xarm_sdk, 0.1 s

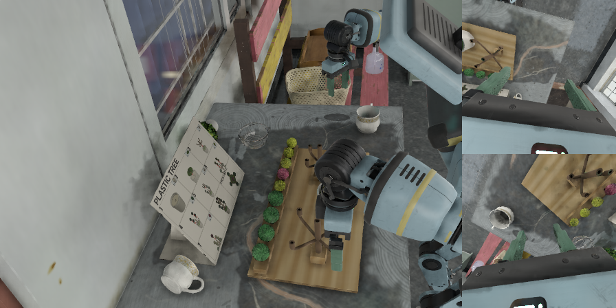R 449 -326 271, 0 0 -100, 60 80 0, 56. L 369 448 408, 0 0 -100, 0 100 0, 110. Base. Camera 315 1057 1164, 30 -71 -63, -95 -27 -14
right.set_servo_cartesian([449.3, -326.5, 271.5, 179.7, 0.0, 142.8])
right.set_gripper_position(434)
left.set_servo_cartesian([369.4, 448.0, 408.1, -179.9, 0.1, -180.0])
left.set_gripper_position(850)
base.move(0.0, 0.0, 0.0)

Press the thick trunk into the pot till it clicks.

right.set_servo_cartesian([449.1, -326.5, 271.3, 179.8, 0.1, 142.9])
left.set_servo_cartesian([368.4, 450.1, 406.1, -179.4, 0.1, -179.5])
